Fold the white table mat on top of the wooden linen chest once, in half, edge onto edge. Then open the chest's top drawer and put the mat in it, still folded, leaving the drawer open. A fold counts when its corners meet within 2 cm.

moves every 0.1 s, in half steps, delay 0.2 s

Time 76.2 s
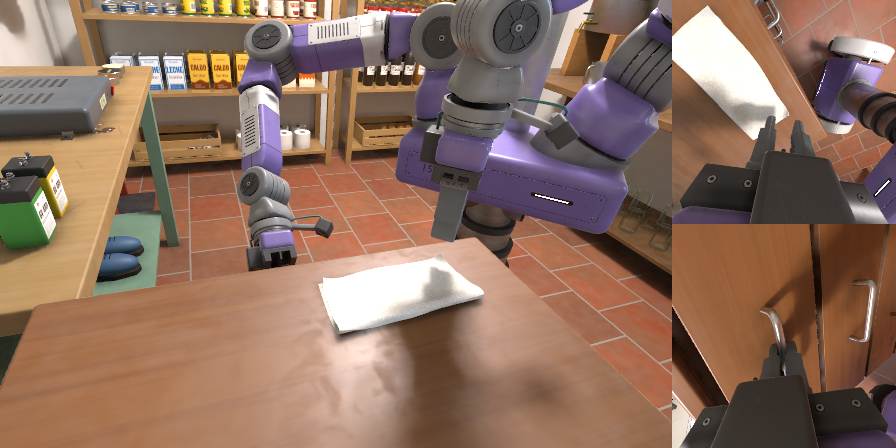C533 R487609352526550417484587547010e470535460 L537565352500600500542500591023e596462364

R473498582
R472498591
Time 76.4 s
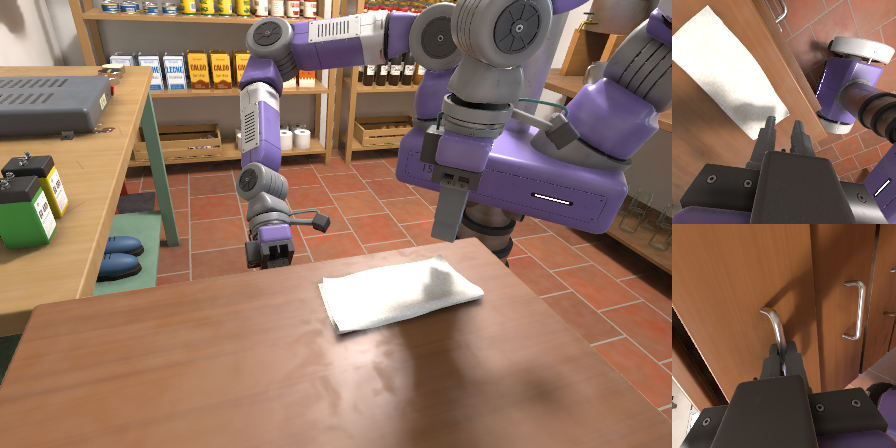C533 R485609358526550417484587547010e470534463 L537565352500600500542500591023e596462364

R470498593
R470498591
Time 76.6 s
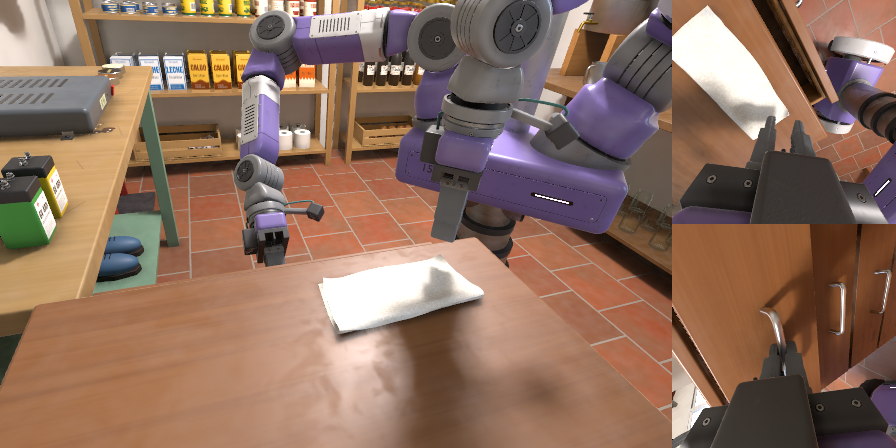C533 R482609367526550417484587547010e471531470 L537565352500600500542500591023e596462364

R472498591
R472498591
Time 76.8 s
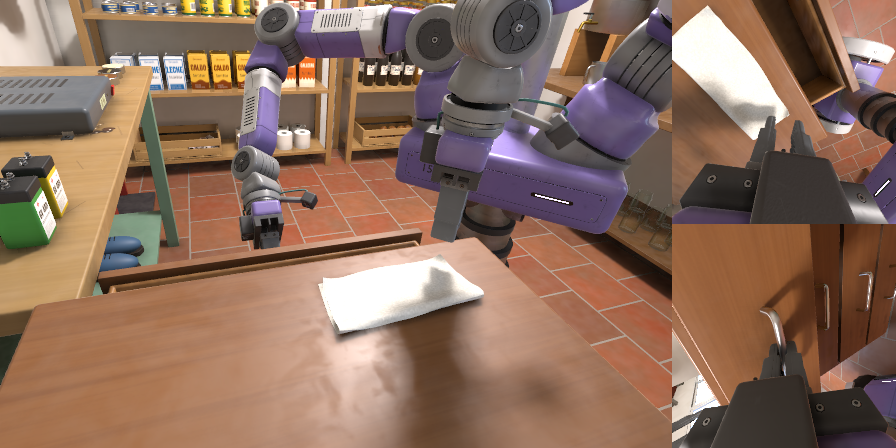C533 R479609377526550417484587547010e472528477 L537565352500600500542500591023e596462364

R472498591
R472498591
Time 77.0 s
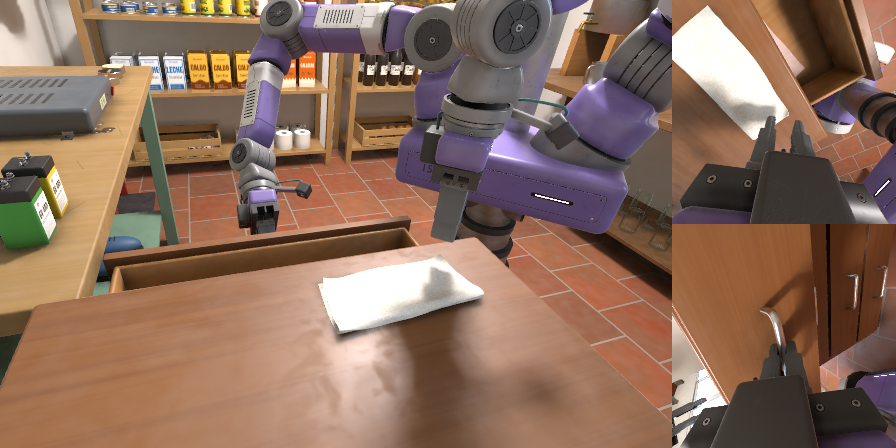C533 R476609387527550417484587547010e474525482 L537565352500600500542500591023e596462364

R472498591
R474498588
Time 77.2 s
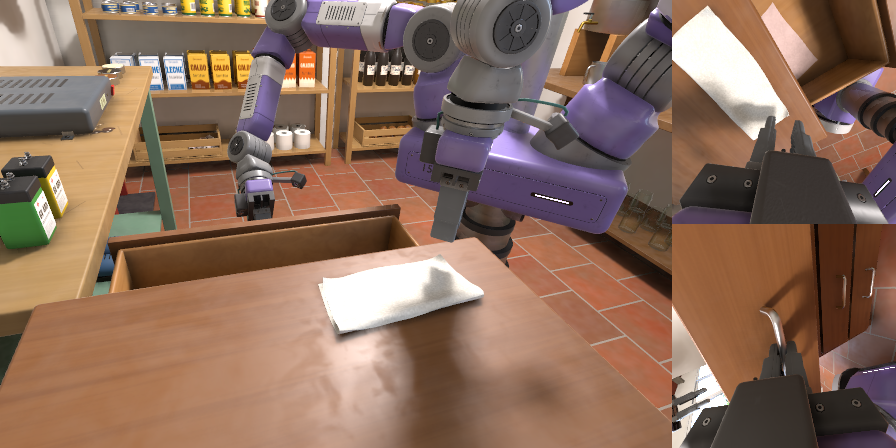C533 R474609394527550417484587547010e477523487 L537565352500600500542500591023e596462364

R475498584
R479498569502502500500
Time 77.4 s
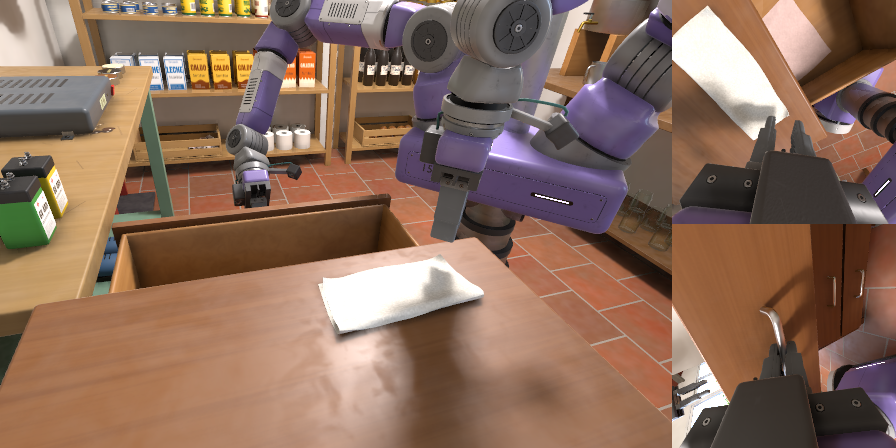C533 R470609407527550417484587547010e479521492 L537565352500600500542500591023e596462364

R485498552
R492498529
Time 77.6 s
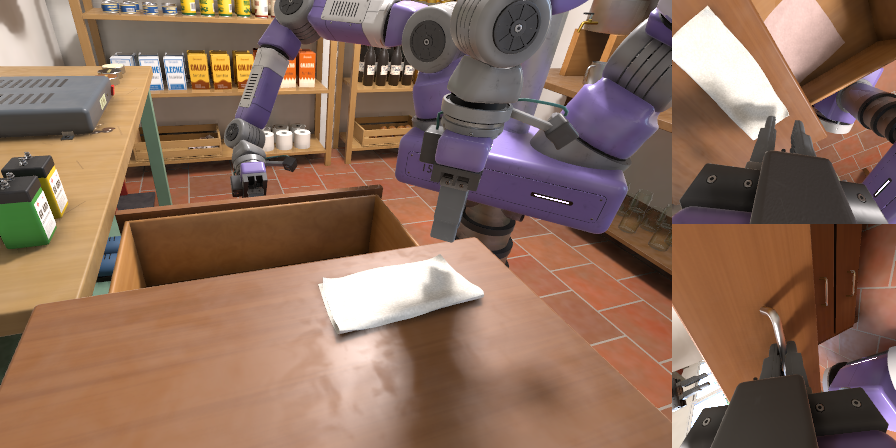C533 R467609415527550417484587547010e481519495 L537565352500600500542500591023e596462364

hold
hold
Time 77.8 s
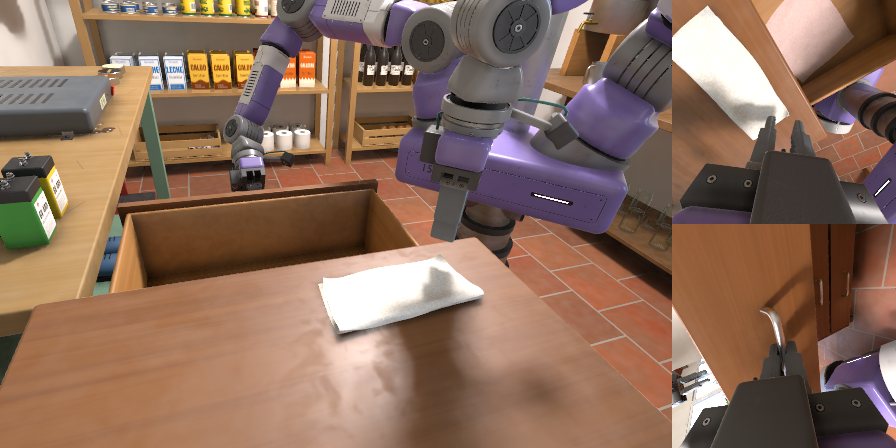C533 R465609420527550418484587547010e482518496 L537565352500600500542500591023e596462364

hold
R502498500500502500524
hold
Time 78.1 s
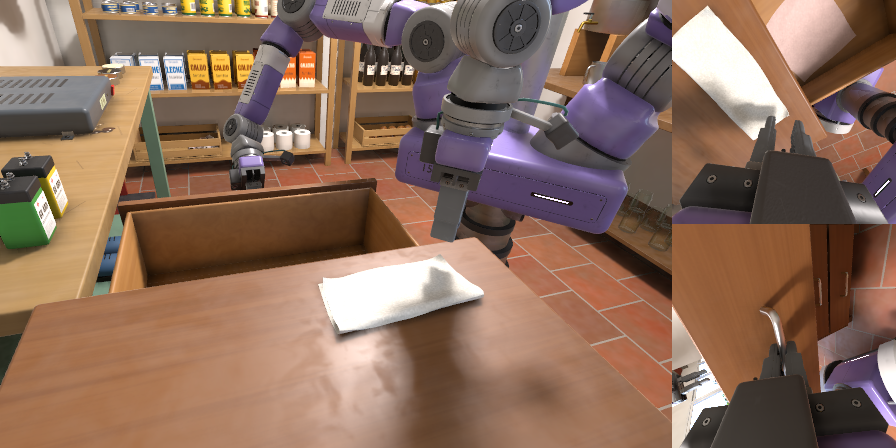C533 R465609421527550418484587548010e482518497 L537565352500600500542500591023e596462364

hold
hold
hold
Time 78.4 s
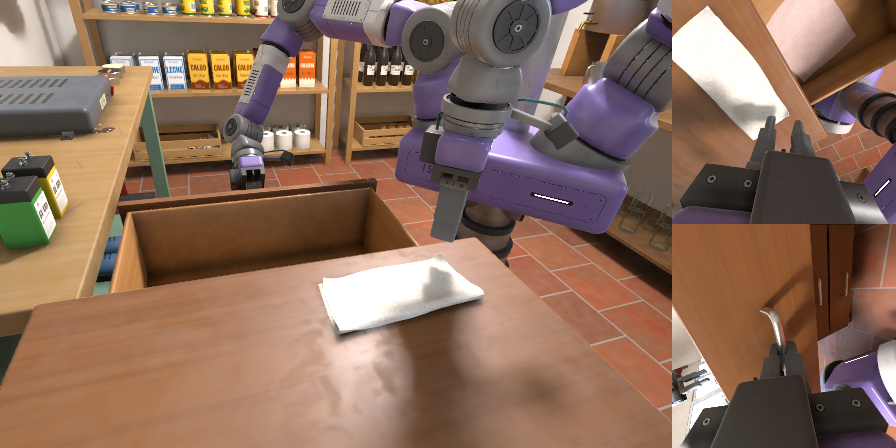C533 R465609421527550418484587548011e482518497 L537565352500600500542500591023e596462364

hold
R495492511
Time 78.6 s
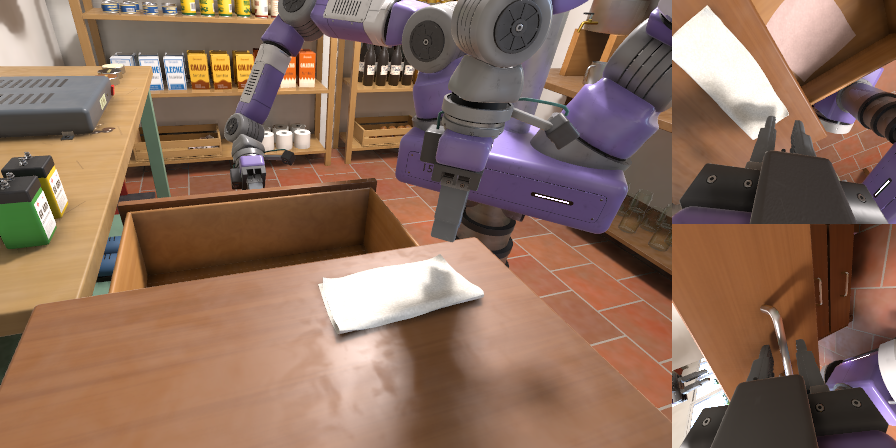C533 R466609421526550417485587548034e482518497 L537565352500600500542500591023e596462364

R488478534
R487460540504500499500
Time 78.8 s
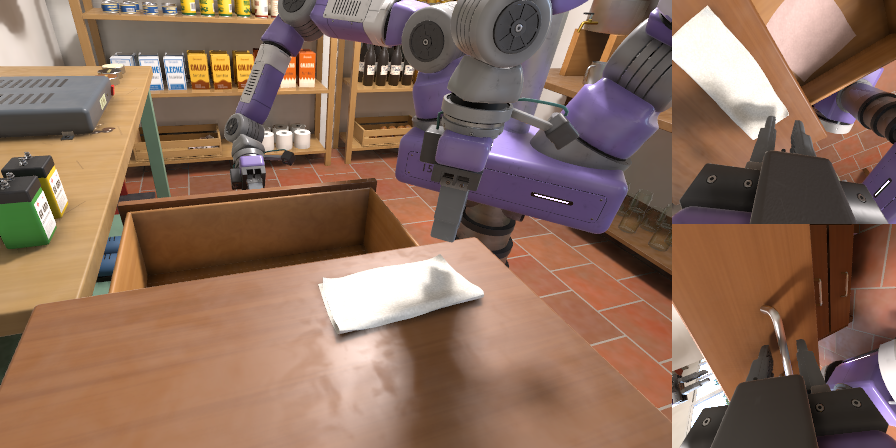C533 R465609421526550417485587548034e482518497 L537565352500600500542500591023e596462364

R493444525512498500500
R499430506521498503500e510402483
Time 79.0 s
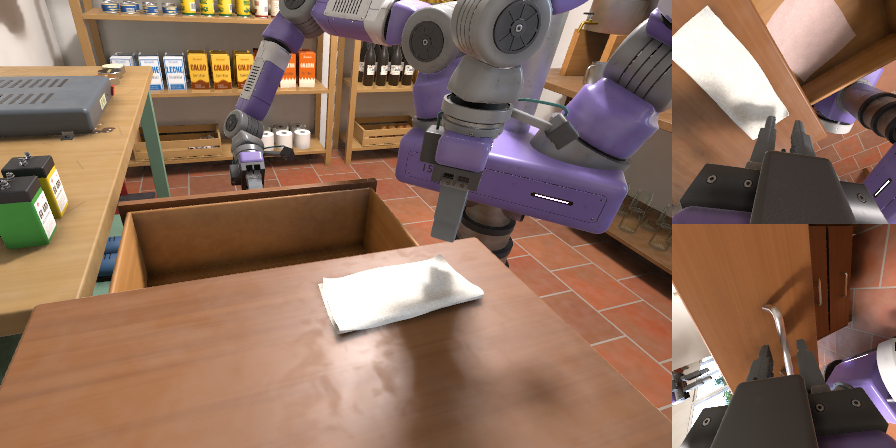C533 R464607424526550417485587548034e483516498 L537565352500600500542500591023e596462364

R503418492527498502500e514382466
R508416483531498502500e517376447
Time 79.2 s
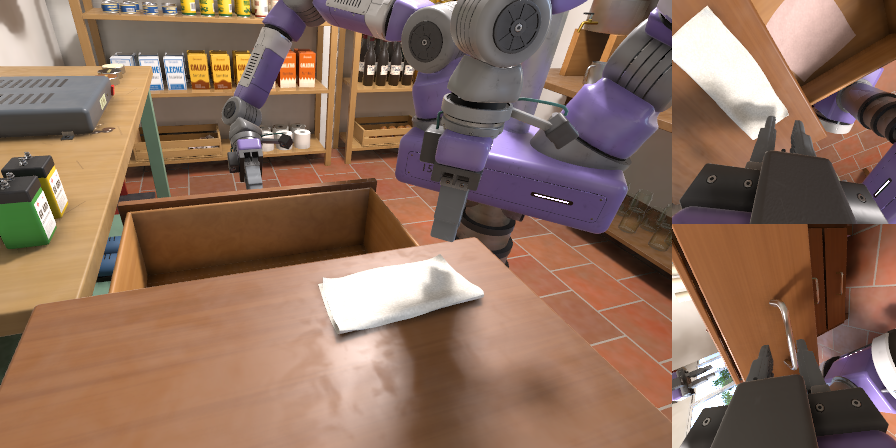C533 R463600428526554420484584551034e484508498 L537565352500600500542500591023e596462364

R512424472531498504500
R517436459529498502500
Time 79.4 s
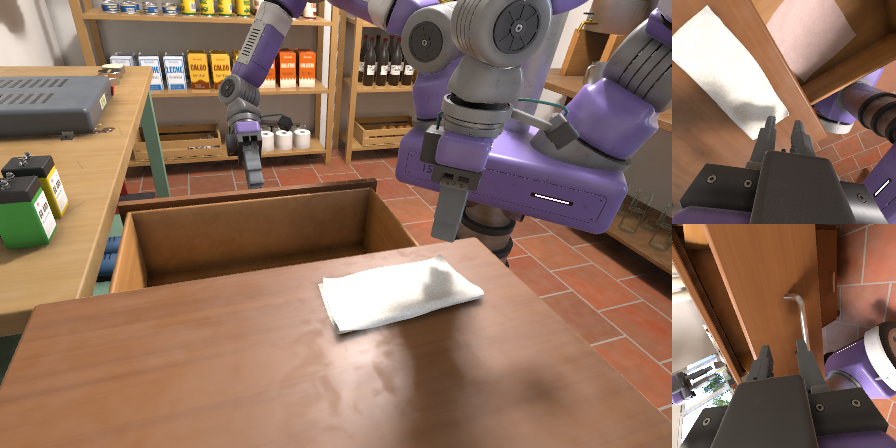C533 R464591427526562426483578560034e486495495 L537565352500600500542500591023e596462364

R523448446526498500500
R529464431522498501497 L501500494500492502500
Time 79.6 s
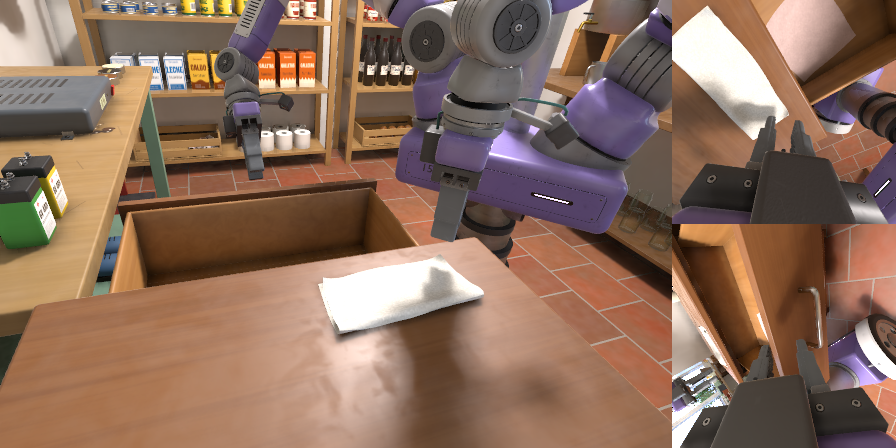C533 R465583424525571434481570569034e488482487 L537565352500600500542500591023e596462364

R535480419521498503497 L504500481502478502500
R540488410521498503500 L507502475504468503500
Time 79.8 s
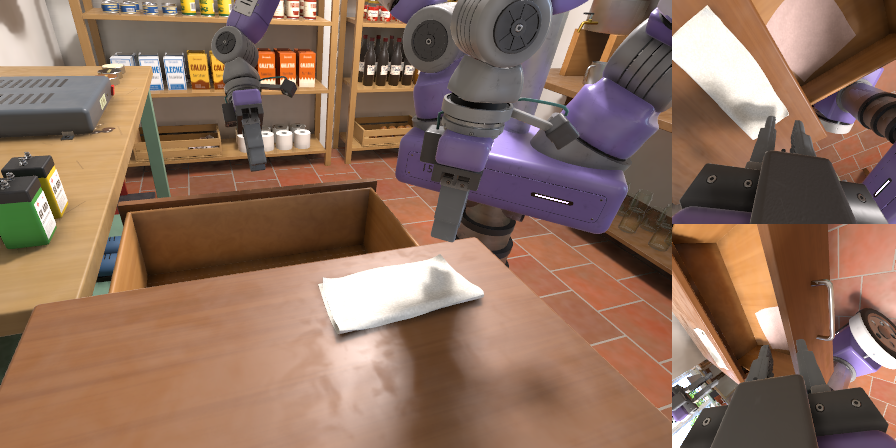C533 R467577418525577442481563575034e490473479 L537565352500600500542500591023e596462364

R540490406520498501500 L506502473504466503500
R540492406520500501496 L506502471503466504500
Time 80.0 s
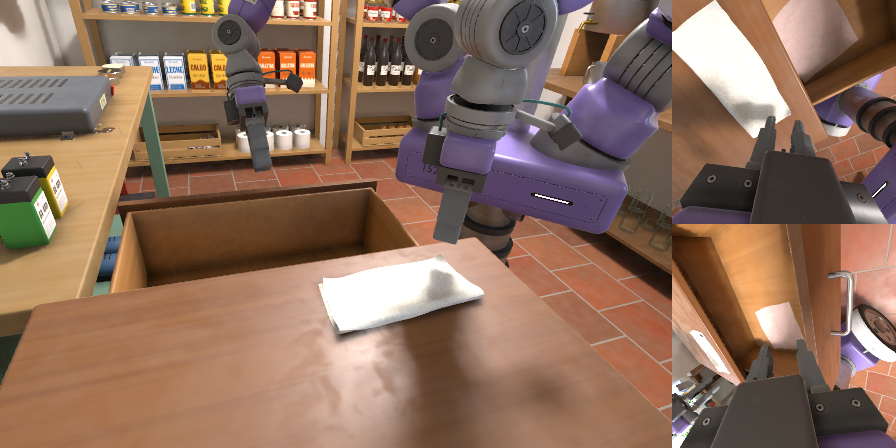C533 R471574409525582449479556580034e491468471 L537565350499600501535500594023e597462364

R540492406521500503500 L506502471502466502500
R542490406521498503500 L506502473502466502500
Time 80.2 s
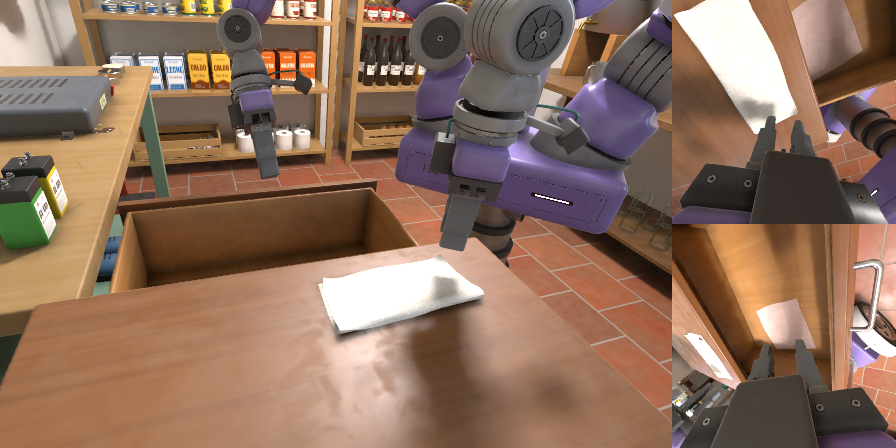C533 R476573399524586456478550584031e491465463 L538565347498600502522498598023e597463363

R542490406520498501500 L506502473503466504500
R542490406520500501497 L506502473503466504500
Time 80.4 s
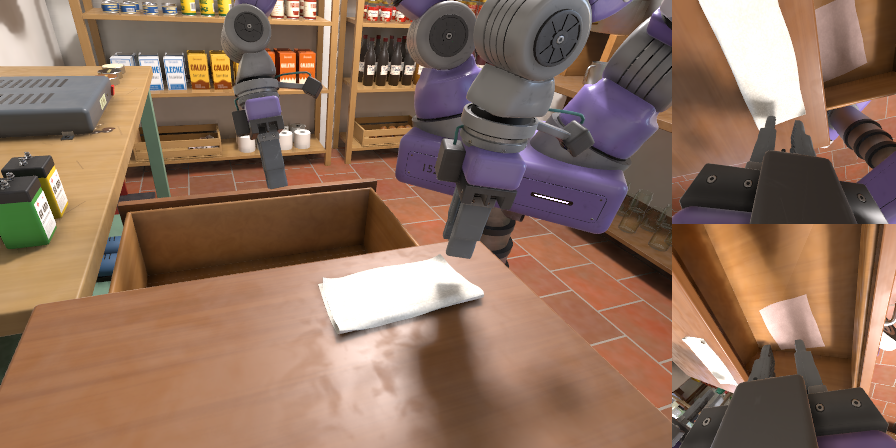C533 R480573388523590463478542588030e491464454 L539565344497600503509498600023e598463362

R542490406521500503500 L506502473504468503500
R542490406521498503500 L508502471504468503497
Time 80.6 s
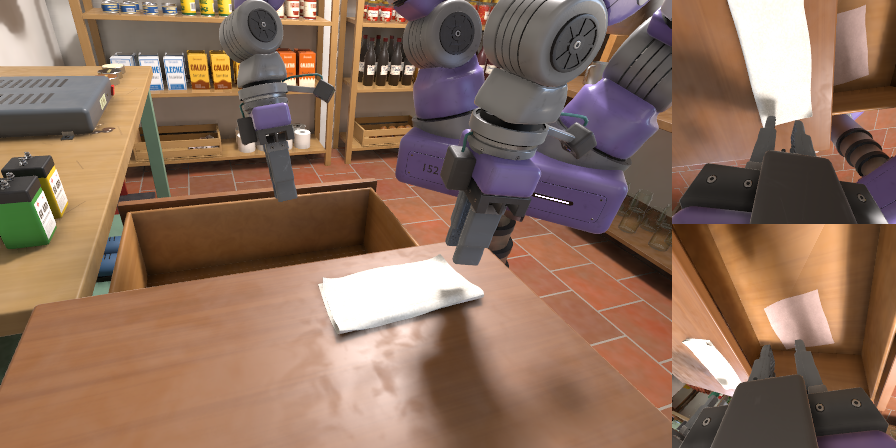C533 R485572378523593470477535591030e492464444 L539566341495600503496497600023e599463362

R542490406521498503500 L508502471503466504500
R542490406521500503500e518530411 L505500479502474502500
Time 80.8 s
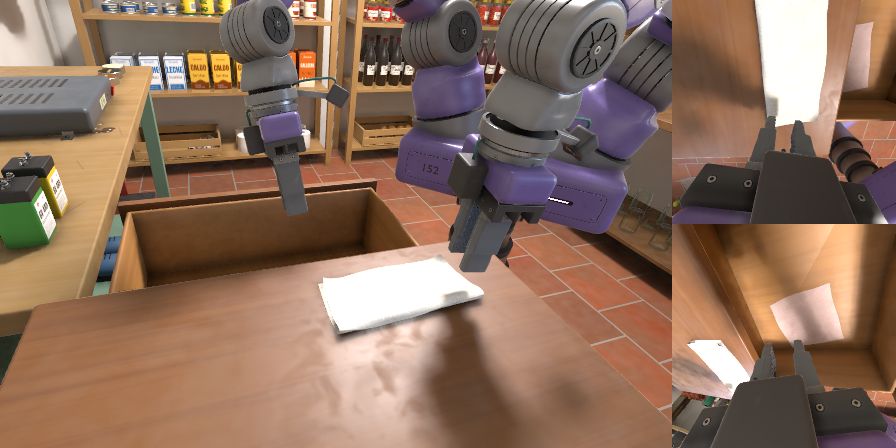C533 R489571368522595478476527593027e494464433 L540566338493600504483495598023e599463361

R542488408520500501500e520536410
R542490408520498501497 L500500498500498500500
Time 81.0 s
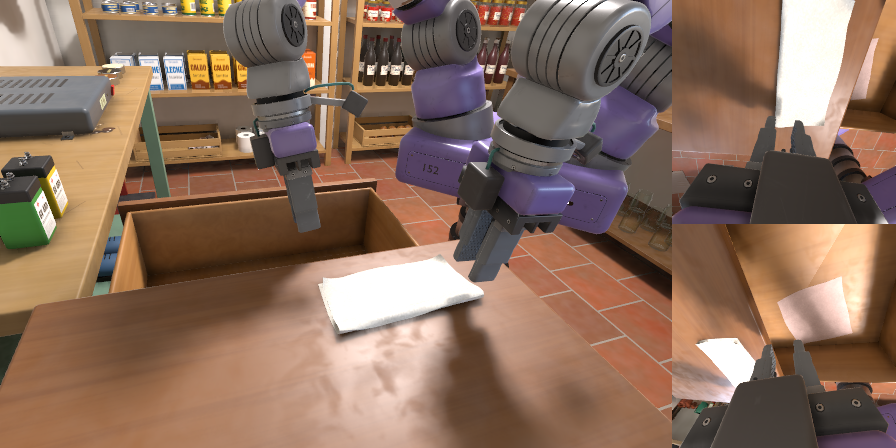C533 R494570357521597486475519595027e496467423 L541566335491600504471494595023e600464360

R542490406519498504500
R540490408519500504500
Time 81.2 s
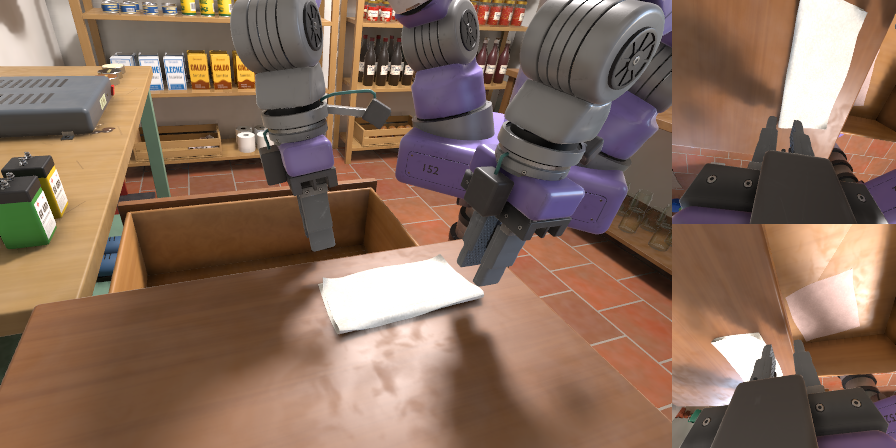C533 R499568347521598494475512596027e498471413 L541566334491599504466493594020e600464360

R537490412518500502495
R531492427514498502500
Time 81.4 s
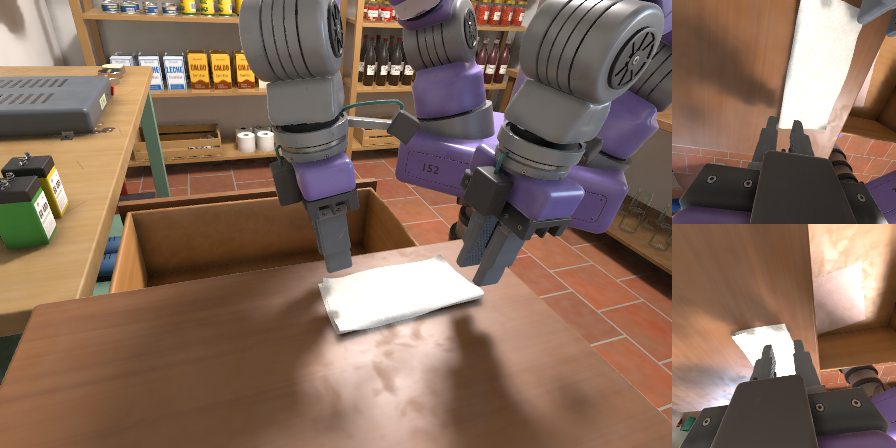C533 R503567336520598502474504597027e502476402 L541566334491599504466493594020e600464360

R517496461
R505498489500500500500
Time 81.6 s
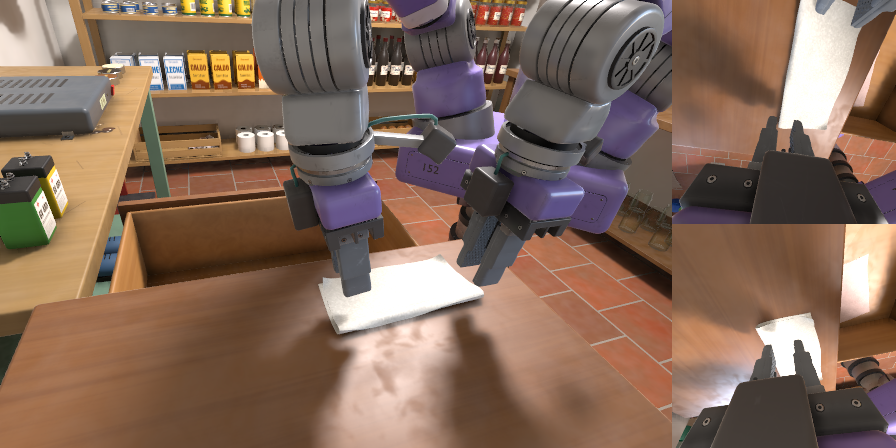C533 R507566327519598509474496597027e508484391 L541566334491599504466493594020e600464360

hold
R498500500
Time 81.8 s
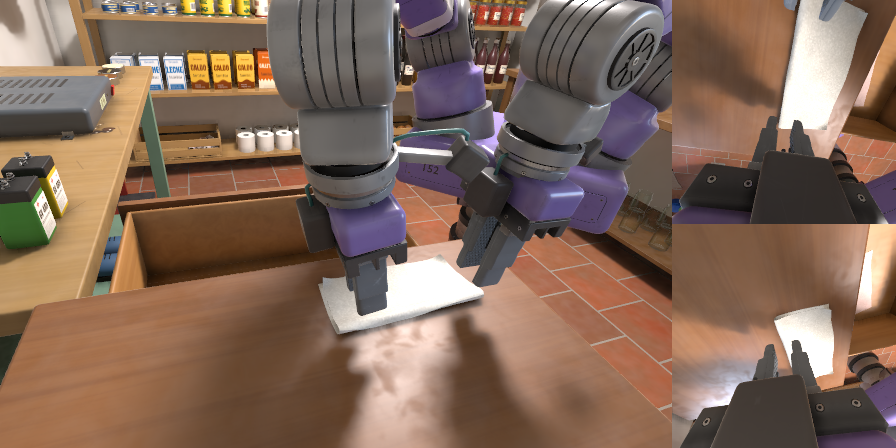C533 R510566322518598513473493596022e511489386 L541566333491599504466493594020e600464360

hold
hold
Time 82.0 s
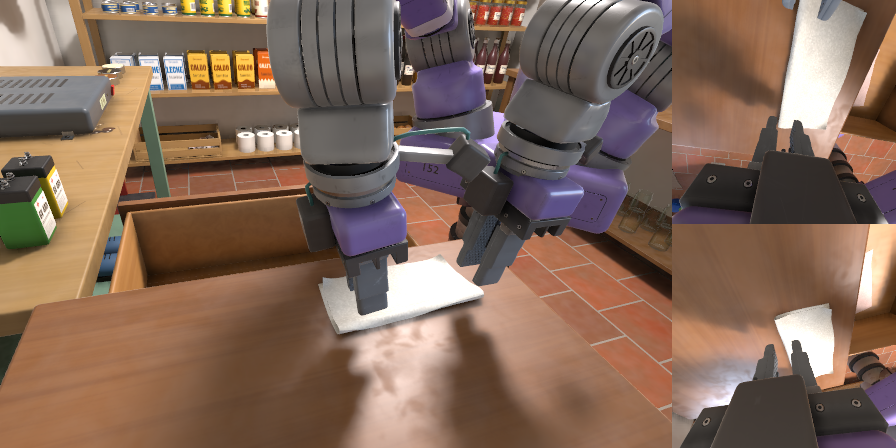C533 R510565322518598512474493596022e511490386 L541566334491599504466493594020e600464360

R498530498 L500532502
R500558498 L502560500500498500500
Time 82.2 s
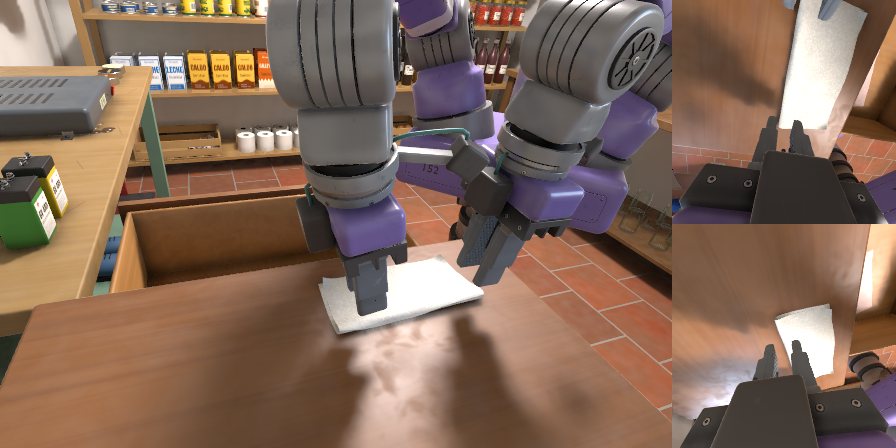C533 R510565322518598512474493596022e511489386 L541566334491599504466493594020e600464360

R500558498 L502558498
R500538500500500500493 L500536500500500500494
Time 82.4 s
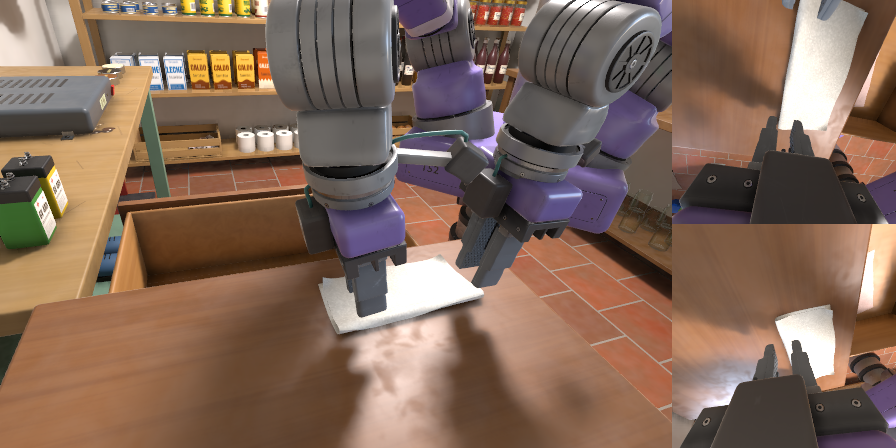C533 R510568322518598512474494596022e511491386 L541568334491599504466493594020e599465359

R501518504 L499516504
R499506506500500500487 L497508506500500500488
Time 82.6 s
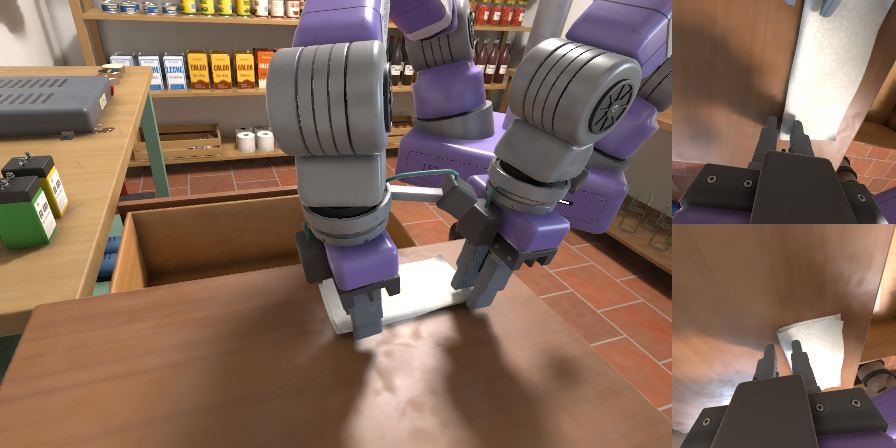C533 R510575321519598512474493596022e511494385 L541575333491600504465493593020e597468357

R497506508 L497508508
R496506513502500500478 L494508515502500500487
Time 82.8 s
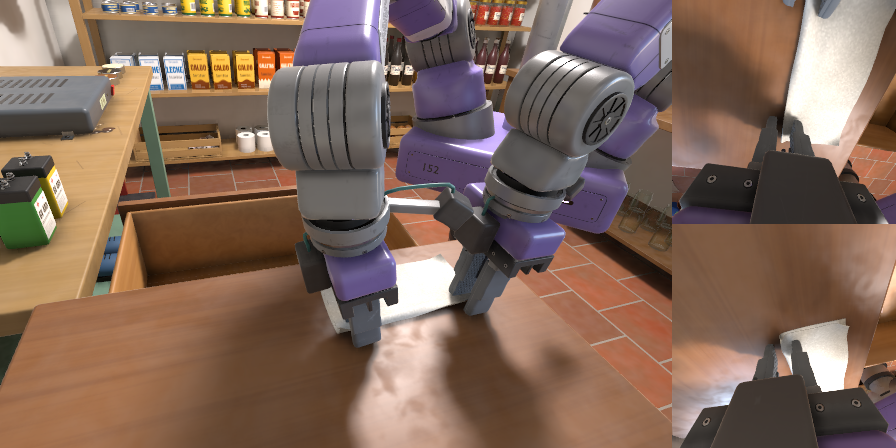C533 R510576322518598512474494596022e511495385 L541577334491600504465493594020e596469357

R496506515 L495508511
R496506513 L497508510
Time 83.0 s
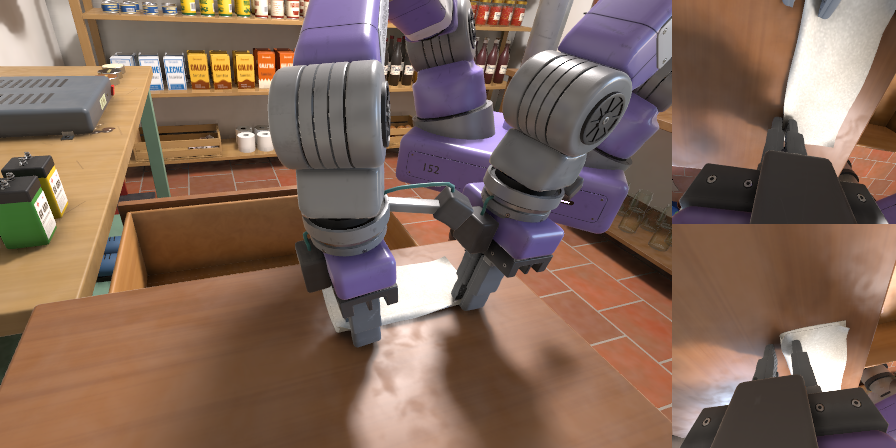C533 R510576322518598511474494596022e510494385 L541577334491600504465493594007e596468357

hold
R499506504
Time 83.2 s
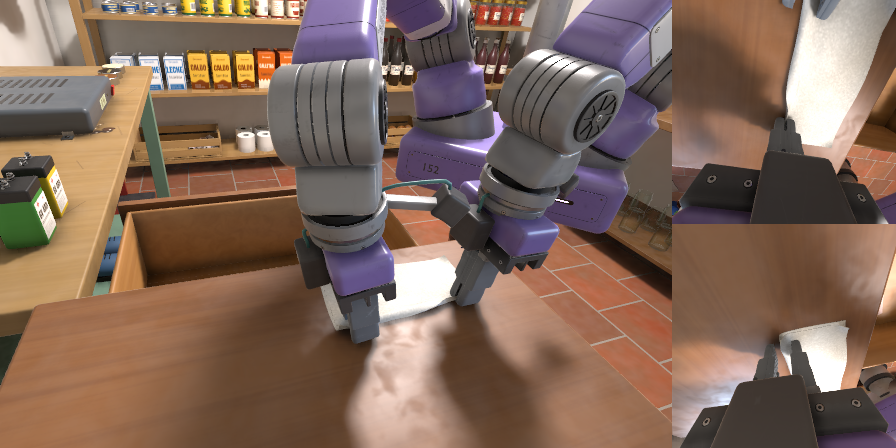C533 R509576323518598511474494596014e510493386 L541577335491600504465493593002e596468358

hold
hold
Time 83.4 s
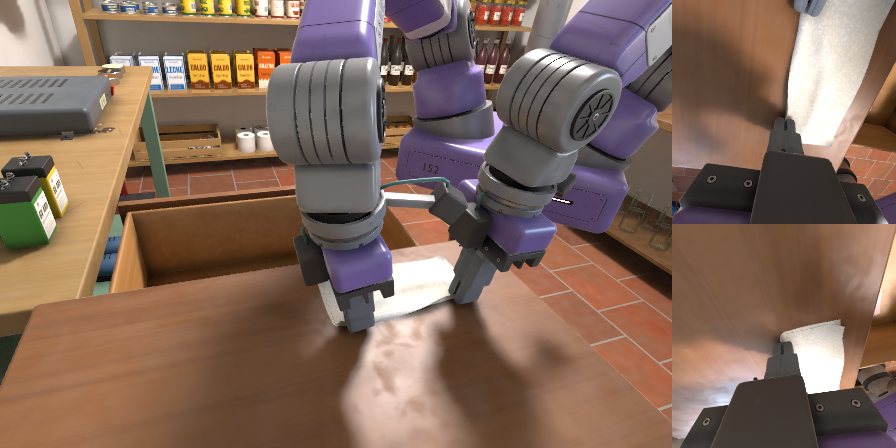C533 R509576324518598511474494596002e509493386 L540577336491600504465493593002e595468358

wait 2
R499478506 L497480506
R499456510 L495456509
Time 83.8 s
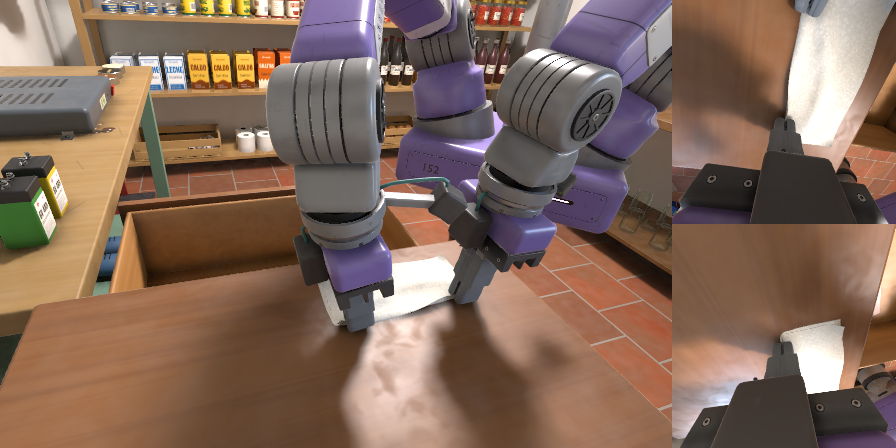C533 R509576324519598512474494596002e509492386 L540577336491600504465493593002e595468358

R499462506 L497464506
R500486502 L498486502
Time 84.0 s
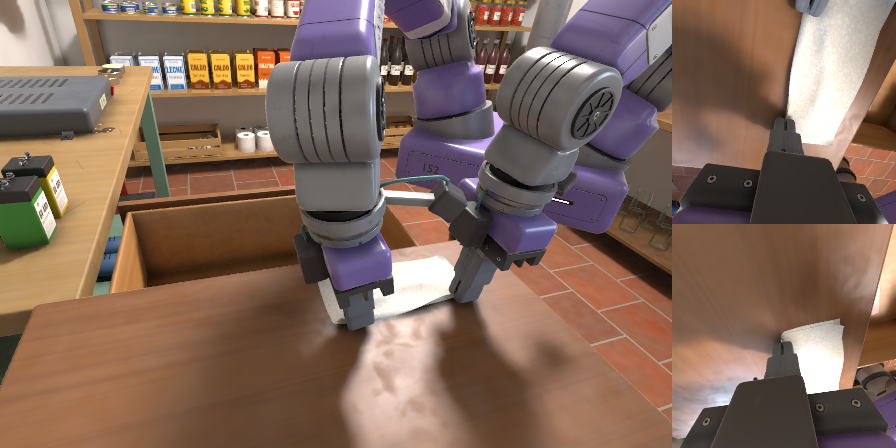C533 R509575324519598512474493596002e509491387 L540575336491600504465493593002e596467358

L500500498500500500500
hold
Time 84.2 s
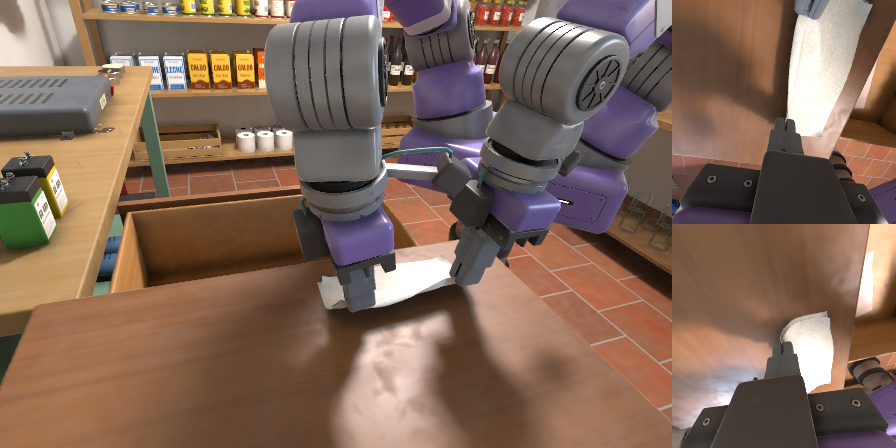C533 R509570325518598512474493596002e509488388 L540571337491600504465493593002e597465360

hold
R494470519 L492470519
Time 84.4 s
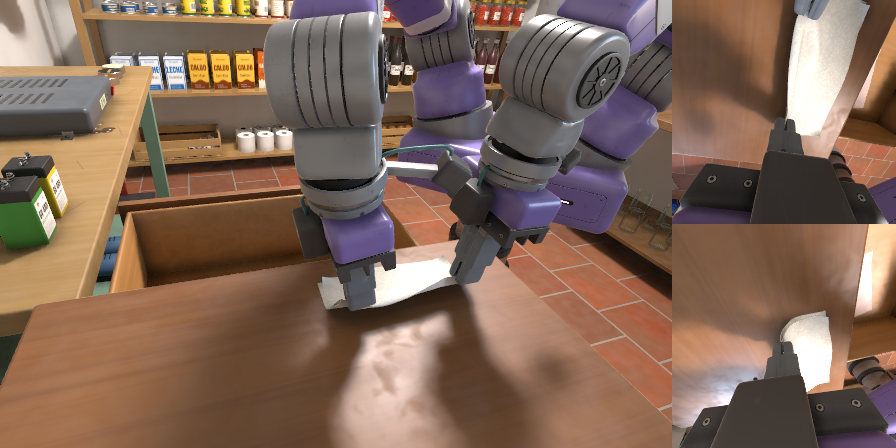C533 R509570325519598512474493596002e509488388 L540570337491600504465493593002e597465360

R487440538 L485440538
R482426549 L482428547
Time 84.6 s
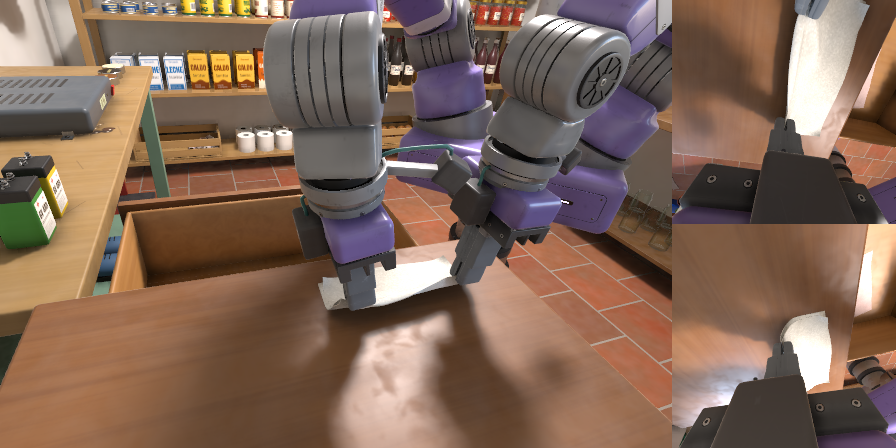C533 R509570325519598512474493596002e509488388 L540570337491600504465493593002e597465360

R482432547e486452548 L480432547
R474444544e486460546 L474442544
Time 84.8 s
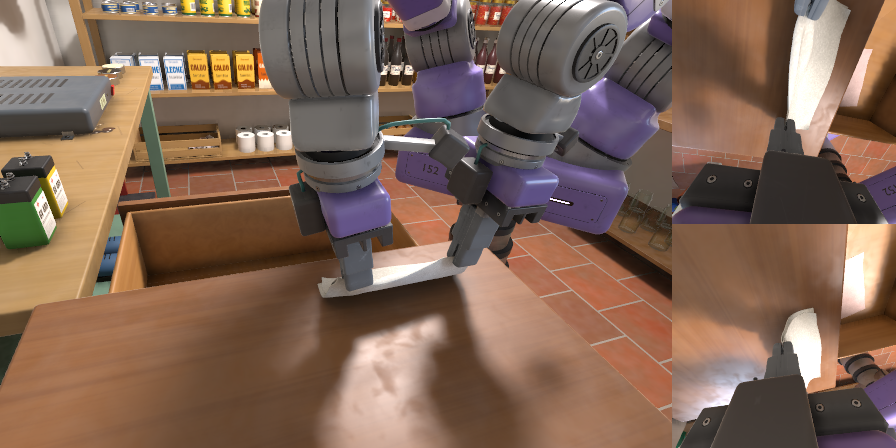C533 R508566328518598512474493596002e508482392 L539566339491600504465493593002e599461364

R462456546500500502500e486466544 L461454544500502502500
R442472548499500506500 L442472546495504509500
